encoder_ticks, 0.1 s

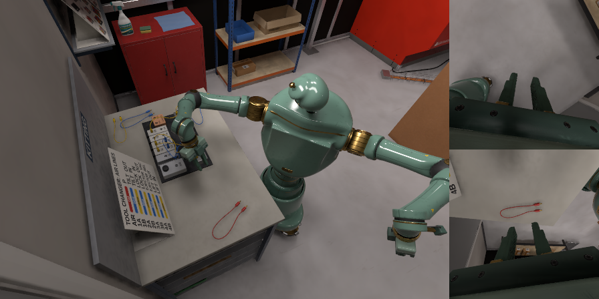R joints 113 74 -82 103 -101 113 -80, 450 -339 1126, 10 40 -91, -97 23 0, 29. L joints 148 58 -128 98 147 -137 -4, 455 447 1148, -5 39 -92, 99 11 0, 26. Torso joints 303. Base. Camera 929 4 2020, -54 -26 -80, -44 90 0
3330,2890,1113,3215,903,3329,1139,29,3737,2711,591,3159,3725,493,2001,26,303,0,0,2048

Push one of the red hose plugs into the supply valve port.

3287,2829,1092,3221,922,3315,1052,31,3738,2711,590,3160,3725,493,2002,26,303,0,0,2048
